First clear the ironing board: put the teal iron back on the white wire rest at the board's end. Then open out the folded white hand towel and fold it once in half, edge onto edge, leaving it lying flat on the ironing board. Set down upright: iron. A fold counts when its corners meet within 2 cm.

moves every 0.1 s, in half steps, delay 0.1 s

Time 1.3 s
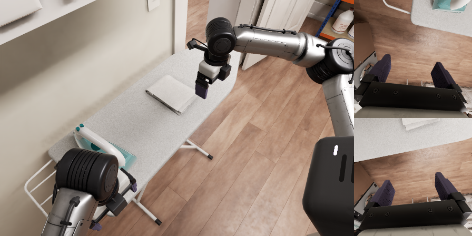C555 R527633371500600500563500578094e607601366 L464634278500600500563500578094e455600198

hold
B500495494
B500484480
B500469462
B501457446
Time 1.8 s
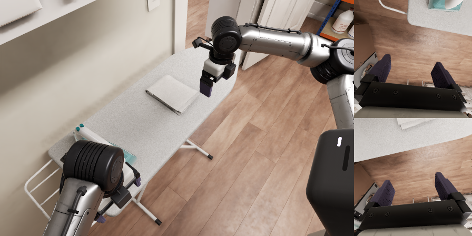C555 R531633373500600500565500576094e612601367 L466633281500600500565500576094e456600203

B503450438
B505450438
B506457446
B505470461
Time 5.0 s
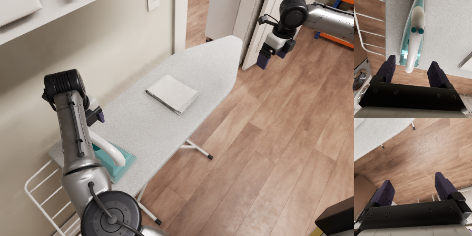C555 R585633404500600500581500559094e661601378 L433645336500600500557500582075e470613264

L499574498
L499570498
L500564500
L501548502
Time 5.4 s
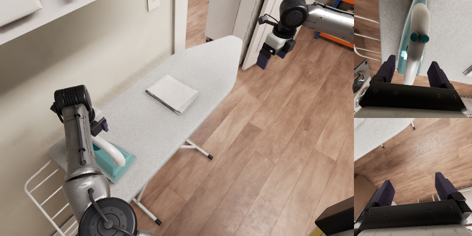C555 R585633404500600500581500559094e661601378 L433660336500600500557500582075e468618262

L500528500
hold
hold
L500500500499500498460
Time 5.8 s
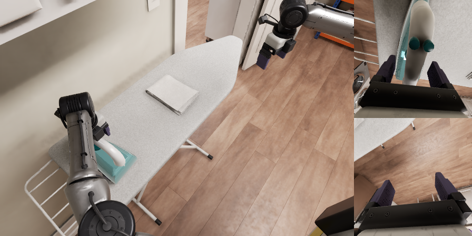C555 R585633404500600500581500559094e661601378 L433665336500600500557500582075e467622261

L500500500499500498460
L500500500500500500460
hold
L500500500500500500460
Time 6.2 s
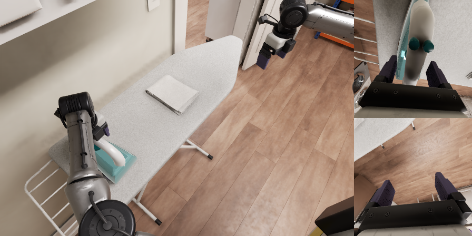C555 R585633404500600500581500559094e661601378 L433665336500600500557500582065e467622262

L500500500500500500460
L500500500500500500460
L500500500500500500460
L500500500500500500467
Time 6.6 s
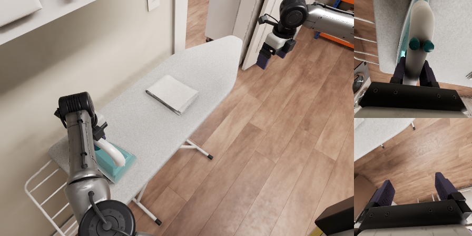C555 R585633404500600500581500559094e661601378 L433665336500600500557500582030e467622262

hold
L503500501500500500500
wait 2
L503484501
L502470499
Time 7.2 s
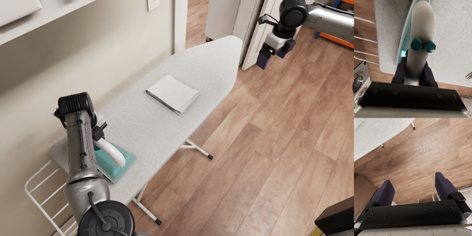C555 R585633404500600500581500559094e661601378 L433665336500600500556500583029e467622261

L495456494
L484450483
L472452467501502502500
L467466453e488484459
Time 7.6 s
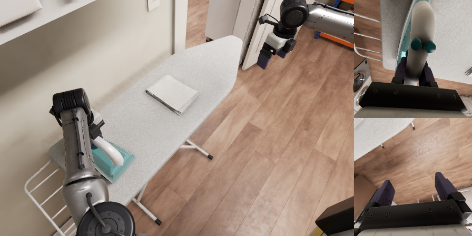C555 R585633404500600500581500559094e661601378 L432658333500600500557500582029e467620261

L462484442501504502500e483492448
L460494437e481498445
L456496434500504500500e484500446
L456496434e486502449
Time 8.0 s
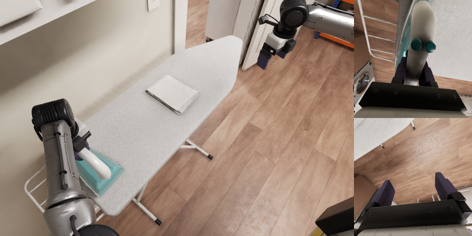C555 R585633404500600500581500559094e661601378 L425657321500600500559500581029e463618251

L456496434500502500500e487504449
L457498436501504502500e490500450
L457498436e492502453
L457496436501502502500e492502455
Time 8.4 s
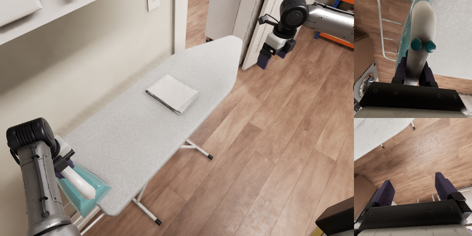C555 R585633404500600500581500559094e661601378 L416658307500600500561500579029e460619240

L460500441500502500500e494504463
L466504450500504500500e495506469
L475514465e496512478
L485518478e498510481
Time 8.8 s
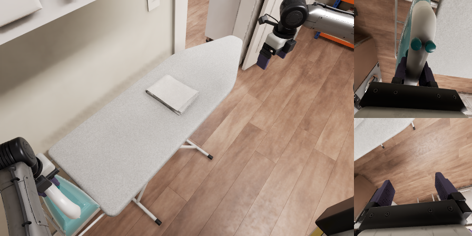C555 R585633404500600500581500559094e661601378 L409660295500600500563500578029e459621232

L491510491e500502491
Le501496497
L496488502
hold
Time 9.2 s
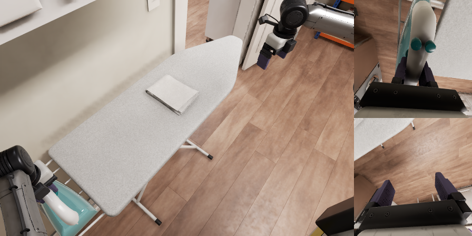C555 R585633404500600500581500559094e661601378 L408664293500600500563500578029e459622230

L498496501
L496510500
L494526501
L494526501
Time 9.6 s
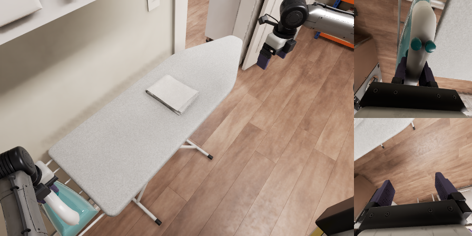C555 R585633404500600500581500559094e661601378 L407666293500600500563500578029e458623230

L496516502
hold
hold
hold
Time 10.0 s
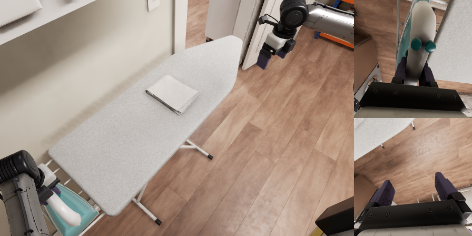C555 R585633404500600500581500559094e661601378 L407670293500600500563500578029e458625230

L498492501
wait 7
L498490501500500500533
L498498501
hold
hold
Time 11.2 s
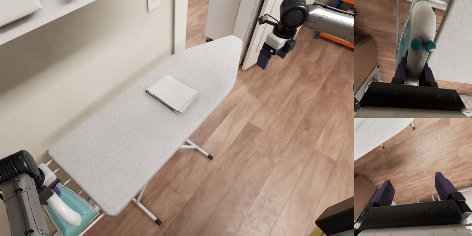C555 R585633404500600500581500559094e661601378 L407669293500600500563500578031e458625230

hold
hold
hold
hold
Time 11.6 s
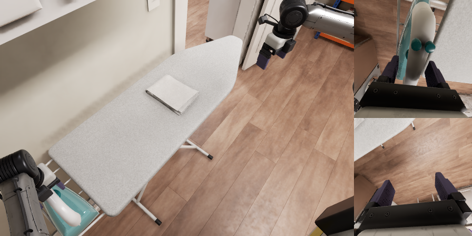C555 R585633404500600500581500559094e661601378 L407669293500600500563500578062e458625230

hold
L499484498
L499456498
L497432499
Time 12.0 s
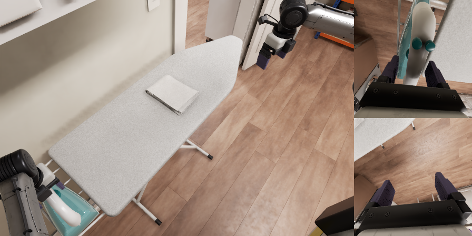C555 R585633404500600500581500559094e661601378 L407668293500600500563500578062e458625230

L498424501
L520430506503504503500
L551442516507508506508
L581462522511512510500e500484447
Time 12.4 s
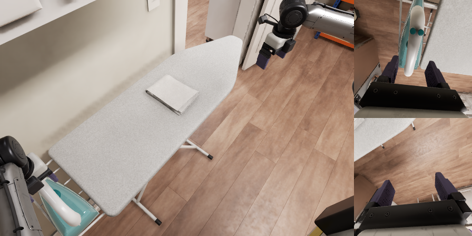C555 R585633404500600500581500559094e661601378 L409652294499600502564500577062e459619230

L599480529514514511500e502490442
L606490530516514510500e501498449
L610494533516516510500e501504460
L610492533517516512500e502500471
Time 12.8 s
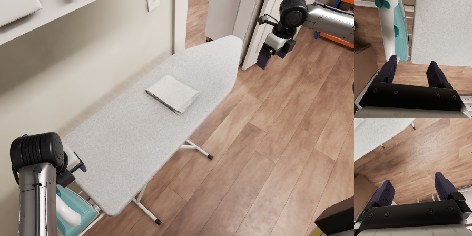C555 R585633404500600500581500559094e661601378 L430648300491599512571498570070e459617219

L613494534517516512500e502498481
L612494532516516510500e501498493
L613492534516516510500e501494502
L611492535516514510500e501490511
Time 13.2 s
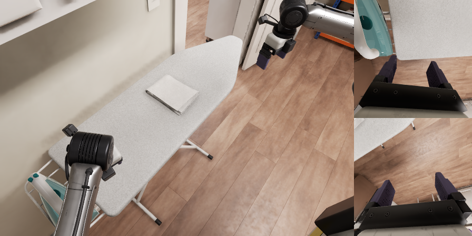C555 R585633404500600500581500559094e661602378 L450647306484596523578498562070e460617215

L611492535516516510500e501486517
L610492533516516510500
L612492532517516512500
L613492534517516512500
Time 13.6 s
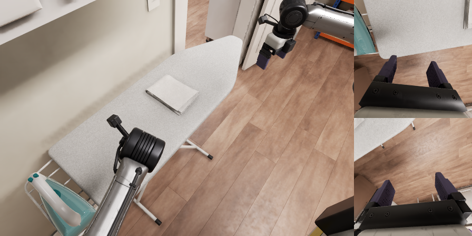C555 R585633404500600500581500559094e661601378 L472645313479591535585498553070e460614219

L611492535516516510500
L582494526512512508500e508480545
L538498511e505488520
L507500501e502496504
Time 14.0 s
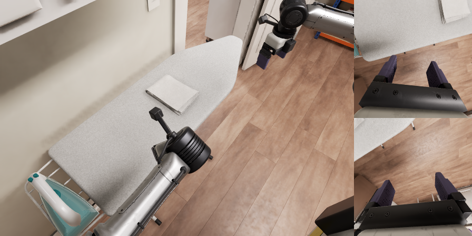C555 R585633404500600500581500559094e661601378 L495643320476585548590501544070e461610229

Le502496499
hold
hold
hold
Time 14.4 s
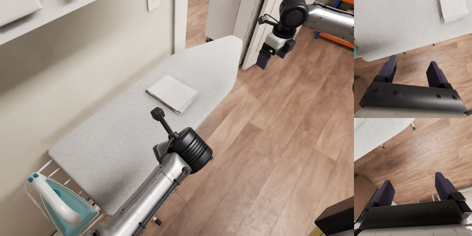C555 R585633404500600500581500559094e661601378 L495643320477585548590500544070e461609229

B500500506
B500499520
B500499538
B501498553
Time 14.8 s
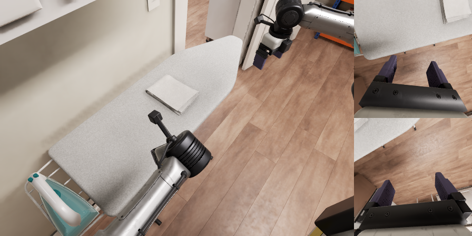C555 R582633404500600500580500561094e658601380 L494643317476585547589500546070e462609226

B501498561
B500498562
B500498554
L502500499 B500499540
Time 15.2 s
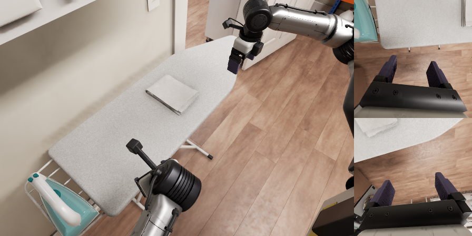C555 R554633398500600500567500574094e637601387 L483643296467585542579500561070e468609203

B500499521
hold
hold
hold
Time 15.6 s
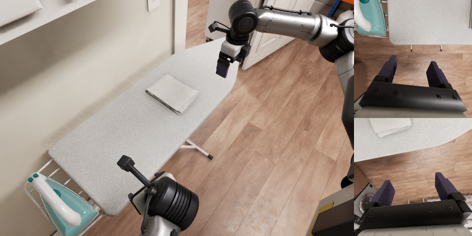C555 R546633395500600500563500578094e626601390 L481643290465585540575500566070e472609193

hold
hold
hold
hold
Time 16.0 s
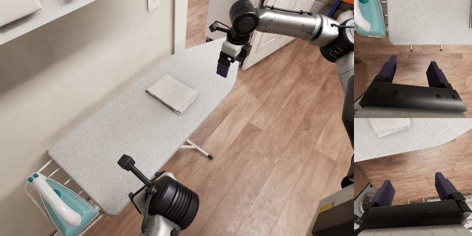C555 R546633395500600500563500578094e627601390 L481643290465585540576500566070e472609194

R484514503503514501460
R467528504505530502500
R458536504507536501500
R459534506507538501500
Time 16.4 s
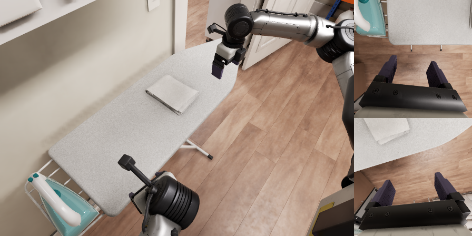C555 R542637395500600502573499569087e624602390 L481643290465585540576500566070e472609194

R459534506507538501500
R459536506507536501500
R459534506508536503500e461500492
R460534505508536503500
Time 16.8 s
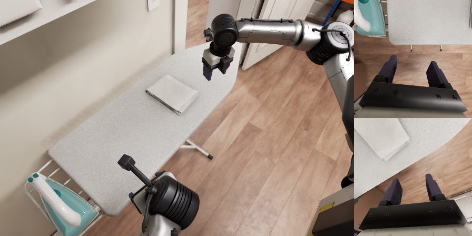C555 R533644397500600508588496547054e616603389 L481643290465585540576500566070e472609194

R460534505507536501500
R459536506507536501500
R458534504507536501500
R460534505509536500500
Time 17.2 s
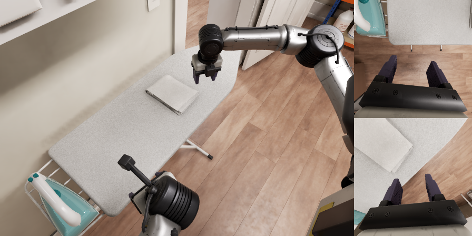C555 R525651398502599512598495522054e607604387 L481643290465585540576500566070e472609194

R460534505510536502500
R460534505508536503500
R459534506508536503500e447512480
R459536506507536501500e445514477
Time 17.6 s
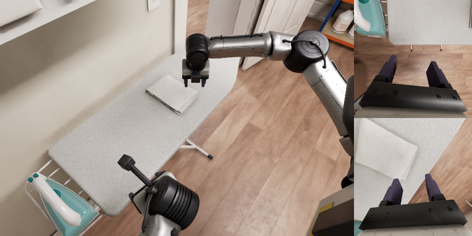C555 R517659399505598517600496495054e597607384 L481643290465585540576500566070e472609194

R458536504507536501500
R456536505507534501500
R456538505507532501500
R454540506507532501500
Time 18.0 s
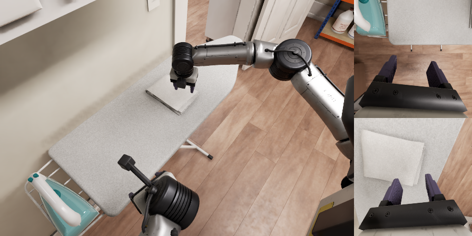C555 R508666400510597520595497470054e585611379 L481643290465585540576500566070e472609194

R454540506508532503500
R458536504508530503500
R474524501505518502500
R489510501
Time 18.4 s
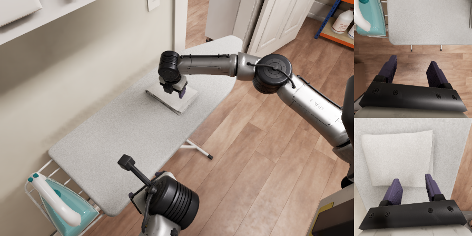C555 R499674401513597522586500449054e572619371 L481643290465585540576500566070e472609194

R499500503500500500500
hold
hold
R499528498
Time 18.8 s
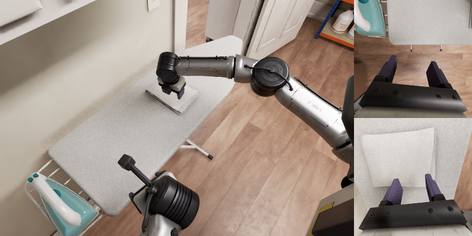C555 R498674401513597522586500449054e570621370 L481643290465585540576500566070e472609194

R499554498
R500556500
R500534500e495512498
R500516500
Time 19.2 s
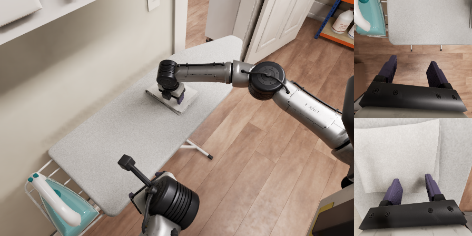C555 R498683401514597522586500449054e570625370 L481643290465585540576500566070e472609194

hold
hold
R500500500
hold
R500502500
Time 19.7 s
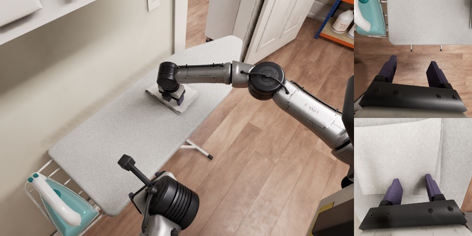C555 R498685401513597522586500449054e570626370 L481643290465585540576500566070e472609194

R500502500
R500504500
hold
R500504500
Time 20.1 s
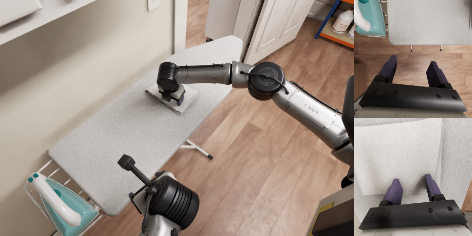C555 R498685401513597522586500449054e570626370 L481643290465585540576500566070e472609194

hold
R500504500
R500504500498500501493
hold
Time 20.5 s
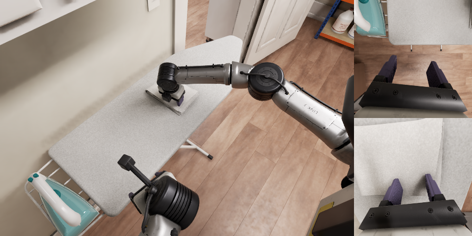C555 R498686401513597522586500449054e570626370 L481643290465585540576500566070e472609194

R500504500498500501490
R500502500500500500490
R500502500502500499490
R500502500500500500490
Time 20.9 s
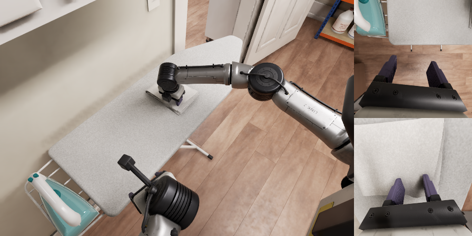C555 R498686401513597522586500449044e570627370 L481643290465585540576500566070e472609194

R500502500500500500490
R500502500500502500490
hold
R502502499500500500490
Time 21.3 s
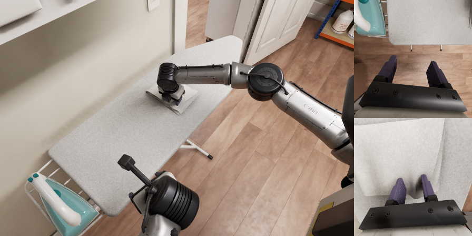C555 R498686401513597522585500448035e570627370 L481643290465585540576500566070e472609194

R502502499500498500490
R500500500500500500490
R500502500500500500490
R500502500500500500490
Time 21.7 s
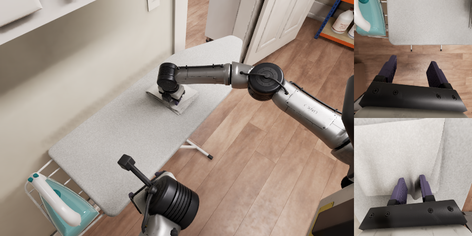C555 R498686401513597522586500448027e570627370 L481643290465585540576500566070e472609194

R502502499500500500490
R500502500500500500490
R500502500500500500492
R500504500500500500494
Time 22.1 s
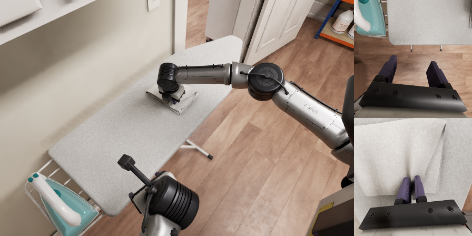C555 R498686401513597522586500448008e570627370 L481643290465585540576500566070e472609194

hold
hold
hold
R509464491502500499490 L509506511504500505500
R518426483503500497500 L520510524510500508500
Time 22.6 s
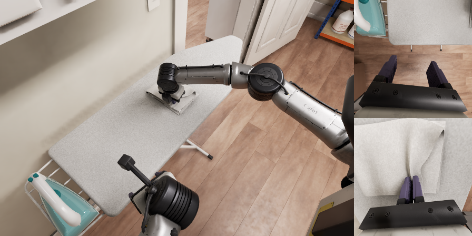C555 R498686401513597522586500448005e570627370 L481643290465584540575500566070e472609194

R523402483505500497500 L526514532511500510500
R523404483505500496500e524432504 L524512533511500510500
R520404482505500496500 L523512531511500510500
R519404480 L524512529513500509500
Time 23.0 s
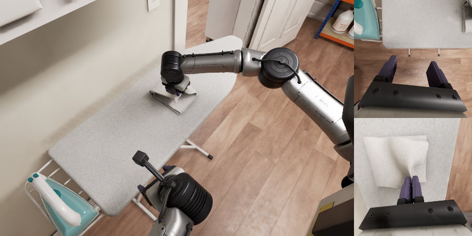C555 R503667397515596525586500449004e575615373 L486646297459578547575501566070e471610200

R522406481503500497500 L527516529513500509500
R522404481505500496500 L531518534511500510500
R523406478505500496500e518442487 L536522541511500510500e499502560
R524406476505502497500e521442484 L542526544511500510500e500502571
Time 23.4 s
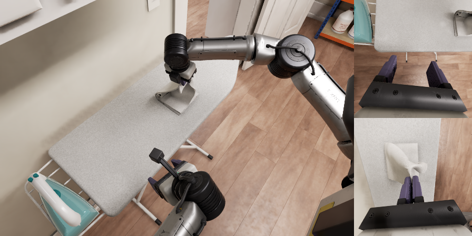C555 R507647393517594528586500449004e580603372 L492649303453571553575500566070e470611208

R527406472e525444486 L548530546511500510500e502510581
R530406469e527448487 L553534548511500510500e505516588
R534404464499500498500e529448487 L554534550513500509500e510518592
R535406462e528450485 L554534550513502509500e514522593
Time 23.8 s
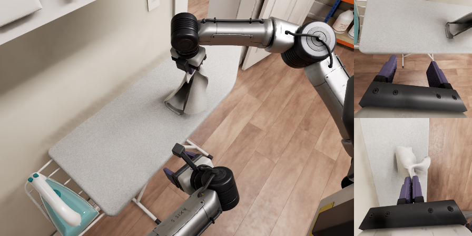C555 R513627387517594530586501448004e585591369 L502656313448562559575500566070e471612225

R534404458e528448480 L553530548511500510500e519522590
R534406458e530440469 L553528544511500510500e523522588
R534406460e529438462 L554522541514504511500e525522579
R536406459e529434454 L554516537517510512500e525520568
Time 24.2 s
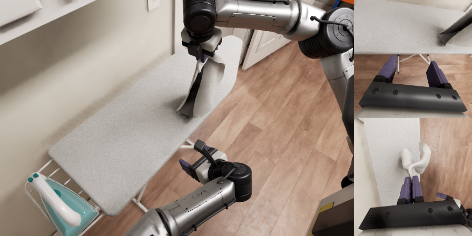C555 R520607378518594530586500448004e591580365 L513662323444553564576500566070e475617244

R534406460e527442454 L555512534517512512500e526518561
R533410461e522456461 L554508532517512512500e529516559
R520444476 L556508531517512512500e531516558
R507478492 L556508531518512511500e536516558
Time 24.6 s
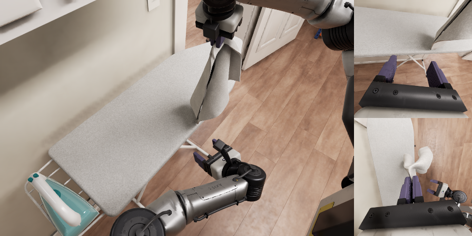C555 R527589370518594530586500448004e597568356 L525664330446540574581499559070e480621257

R500498500 L555508530518512511500
L554506530518512511500
R500502500 L556508531517512512500e539516552
L553506529517510512500e540510550
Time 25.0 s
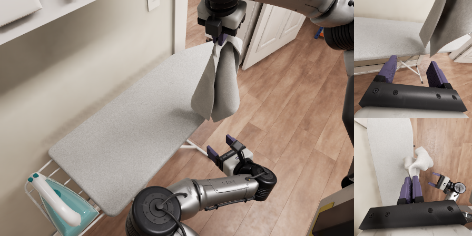C555 R527588370518594530586500448004e597567355 L536665337450525583585499552070e487625269

L534504517510506508500
L511502506
hold
hold
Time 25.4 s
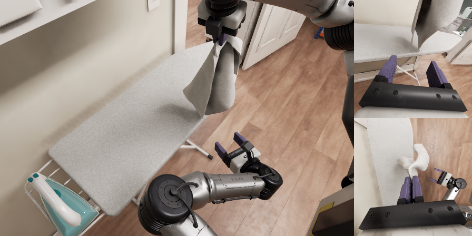C555 R527588370518594530586500448004e597567355 L542666340452517586587500549070e493626276

hold
hold
hold
hold
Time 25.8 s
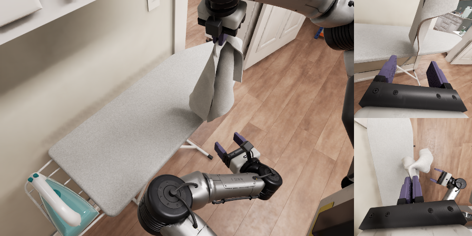C555 R527588370518594530586500448004e597567355 L542666340452517586587500549070e493626276

hold
hold
hold
hold
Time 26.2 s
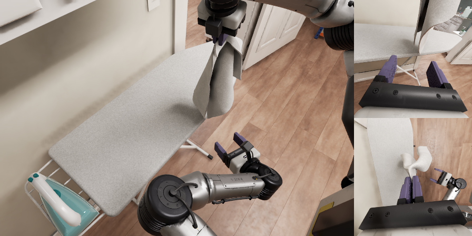C555 R527588370518594530586500448004e597567355 L542666340452517586587500549070e493626276

hold
hold
hold
hold
